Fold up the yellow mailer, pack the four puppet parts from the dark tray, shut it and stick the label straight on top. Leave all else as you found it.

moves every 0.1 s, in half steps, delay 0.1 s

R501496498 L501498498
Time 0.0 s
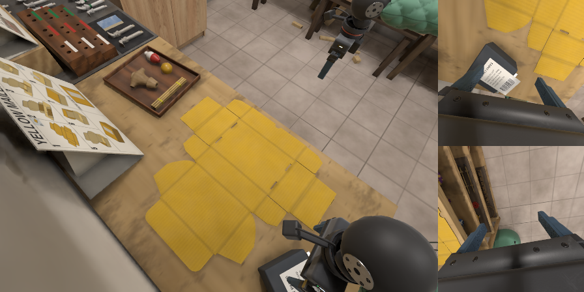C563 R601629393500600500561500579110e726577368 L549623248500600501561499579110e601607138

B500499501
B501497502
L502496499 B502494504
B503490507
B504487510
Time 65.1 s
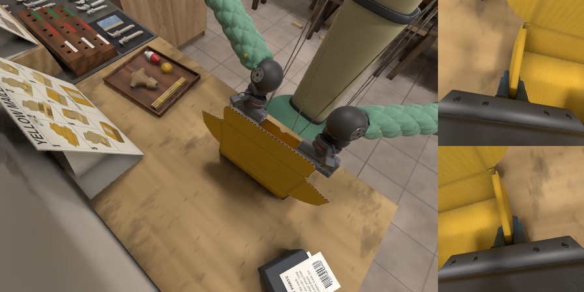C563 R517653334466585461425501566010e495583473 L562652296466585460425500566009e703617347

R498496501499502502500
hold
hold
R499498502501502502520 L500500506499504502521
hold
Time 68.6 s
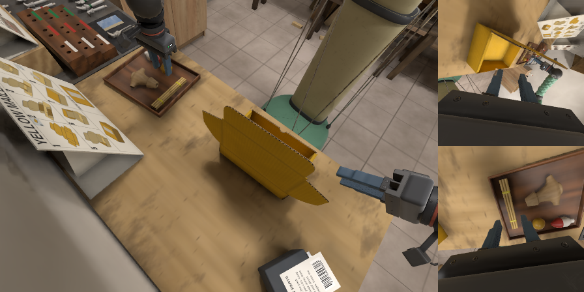C563 R459627380500600500418500557041e473552505 L566603284439554558439422508034e687613335

L491484496534490487500e487482468
L493486496532490487500e473494484
L489486497532490487500
L489486497532488487500
L489484497532488487500
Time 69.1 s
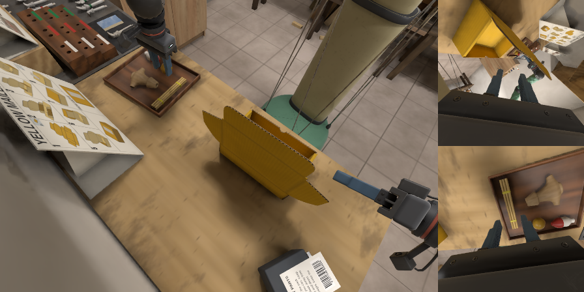C563 R459627380500600500418500557041e473552505 L563600283439543567430431481034e685612331

L489486497532490489500
L489484497532490489500
L490484494532490487500
L490484494532490487500
L488486495534488487500
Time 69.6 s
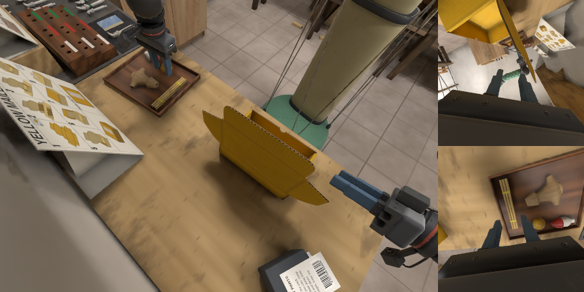C563 R459627380500600500418500557041e473552505 L560597281437529572426449455034e679612332

L489486497534488487500
L489484497532490489500
L488486495532490489500
L488486495532490487500
L488484495532490487500
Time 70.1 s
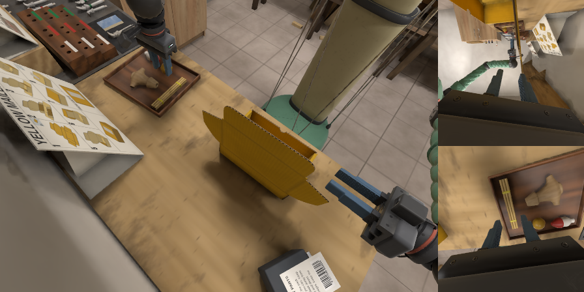C563 R459627380500600500418500557041e473552505 L556594279432514572427476436034e674614334

L488484495532488487500
L490486492532488487500e474504511
L490486492532490489500
L490488494527492491500
hold
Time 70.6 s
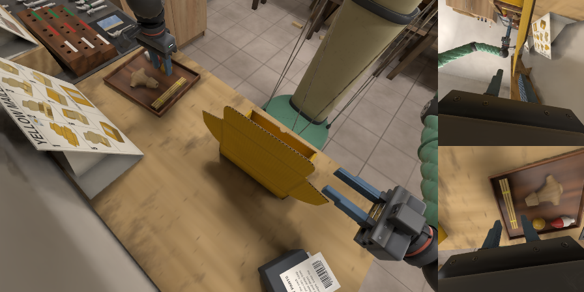C563 R459627380500600500418500557041e473552505 L553590278426501567433505426034e671615337

hold
L502498501500500500500
hold
R502522501500500500503
R505566503
R505592503
